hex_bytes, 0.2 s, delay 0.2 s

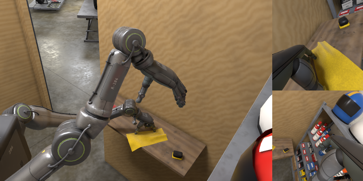R 104 451 574, 0 100 0, 100 0 10, 114, tips 18 -13 147, 25 124 148, 5 125 149, -15 125 145, -33 123 122. L 124 1064 994, -1 100 1, -98 -1 -21, 76, tips 18 9 148, 19 -119 149, 7 -52 89, -12 -48 78, -26 -46 71. Camera 1081, 3 59 81, 100 -6 0

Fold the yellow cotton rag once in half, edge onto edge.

7FF80080080080080000080080080080080080080080080080080080080080080085D81D7FF7F2802968570800800800800800800800800800800800800800800800
